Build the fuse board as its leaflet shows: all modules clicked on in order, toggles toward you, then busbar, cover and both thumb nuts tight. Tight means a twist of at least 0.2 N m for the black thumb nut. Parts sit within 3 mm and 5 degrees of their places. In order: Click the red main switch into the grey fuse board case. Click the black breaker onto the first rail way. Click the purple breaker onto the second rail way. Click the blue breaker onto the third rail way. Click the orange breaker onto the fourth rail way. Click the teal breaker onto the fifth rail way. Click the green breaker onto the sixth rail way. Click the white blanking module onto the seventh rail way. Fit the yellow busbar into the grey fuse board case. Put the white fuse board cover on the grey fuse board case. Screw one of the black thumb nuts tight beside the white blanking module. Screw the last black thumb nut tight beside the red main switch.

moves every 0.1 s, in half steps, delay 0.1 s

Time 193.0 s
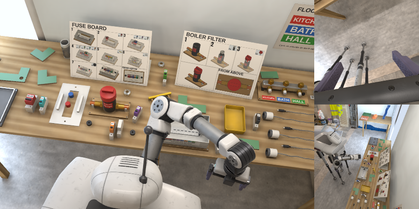C556 R574779352500600500595500469110e520757415

hold
R500496500
R500484500e500484500
R500468500e500466500
R500454500e500454500
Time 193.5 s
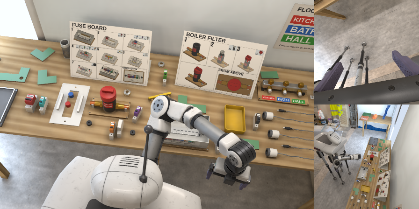C556 R574777352500600500595500469110e520756415

R500446500e501450498
R500442500e502450496
R500454500e501456498
R500462500e500460500
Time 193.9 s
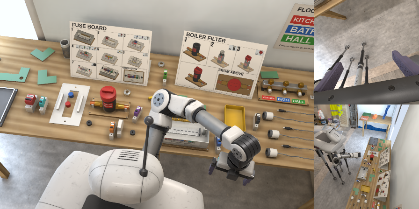C556 R574766352500600500595500469110e521745415

R500462500e500460500
R500460500e500458500
R500458500e500458500
R500460500e499458502
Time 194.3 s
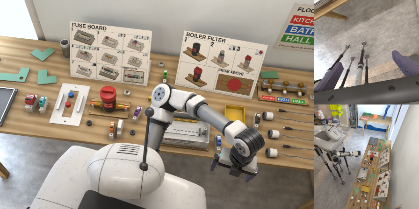C556 R574758352500600500595500469110e521737415

R500470500e498464504
R500486500e498480504
hold
hold
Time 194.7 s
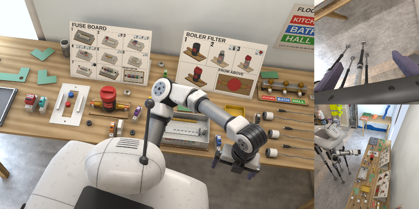C556 R574753352500600500595500469110e520730415

hold
hold
B500500501
B506504509
B516511525
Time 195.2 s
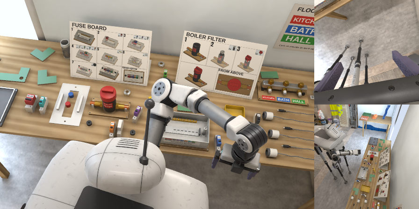C556 R574753352500600500595500469110e520730415

B528519543
B534525554
B534525555
B528520545
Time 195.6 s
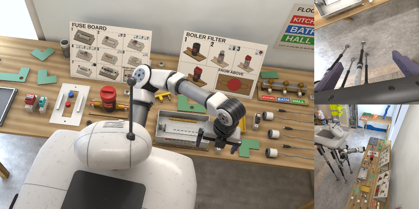C556 R560753378500600500598500481110e502730430

B518512528
hold
hold
hold
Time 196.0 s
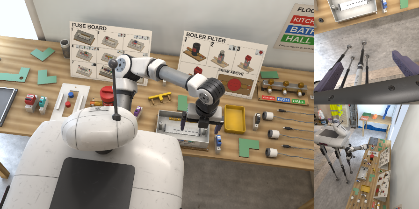C556 R551753391500600500599500488110e485730442

hold
hold
hold
hold
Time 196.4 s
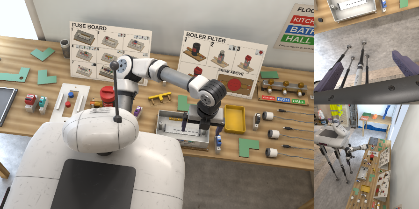C556 R551753390500600500599500488110e486730441

R486506516500496500460
R472514538500490500460
R455522561500486500460e421518510
R445528574500482500500e394514503
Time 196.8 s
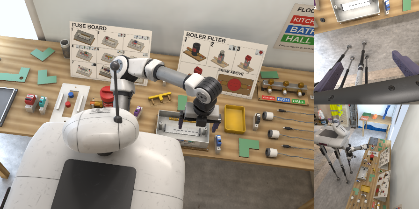C556 R548755395500600500600500493106e482732442

R436532583500480500469e376510493
R435532587500478500500e379512485
R436530590500478500500e384508474
R437528588500478500500e396508469
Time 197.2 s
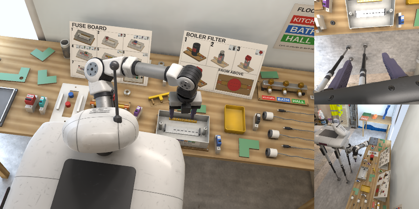C556 R535761412500600500600500507068e458735442

R433526582502480501500e400502459
R426526577502480501500e404502455
R422528572502478501500e413518459
R421530570500476500500e418514452
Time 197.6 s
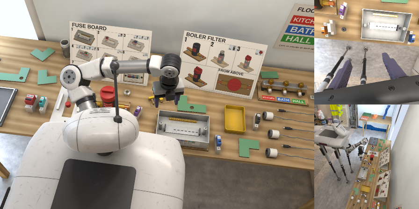C556 R520767429500600500598500522068e437736434

R417532563500478500500e421506442
R412530555500478500500e425512442
R407530546502478501500e428510437
R404532543502478501500e432502428
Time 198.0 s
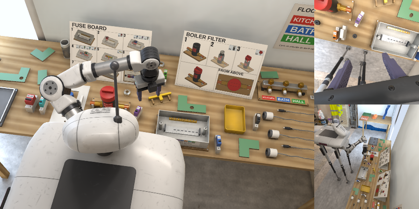C556 R503773442501600500593500538068e420740423

R400530536501478503500e435510429
R397528530500478500500e441522432
R396530526500478500500e445504418
R396530521500478500500e455502420
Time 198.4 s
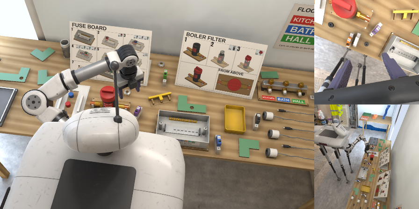C556 R482780449501600500585500552068e406743409

R397528520499480502500e460514432
R398528522500480500500e466526443
R397528524502478501500
R396530521502478501500e477506439
